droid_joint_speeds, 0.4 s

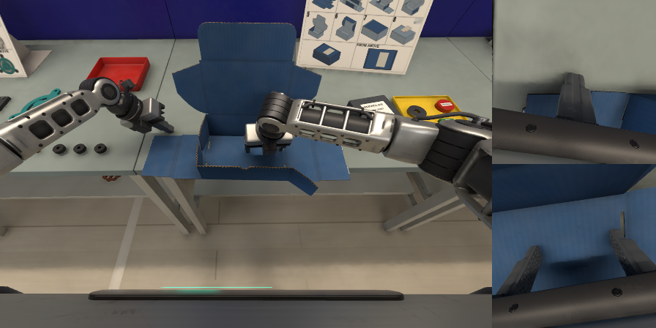R joints 58 22 -84 91 44 -77 67, 478 -52 17, 32 2 -95, 7 -100 0, 85. L joints 49 43 -60 71 82 -56 17, 551 239 17, 28 -41 -87, -2 -91 42, 0. Torso joints 486. Base. Head 0 57. Camera 107 0 505, 54 0 -84, 0 -100 0

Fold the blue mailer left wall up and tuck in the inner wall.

[0.00, 0.00, 0.00, 0.00, 0.00, 0.00, 0.00, 0.23, -0.10, 0.15, 0.00, 0.28, -0.05, 0.06, 0.14, 1.00, 0.000, 0.000, 0.000, 0.000, 0.00, 0.00]
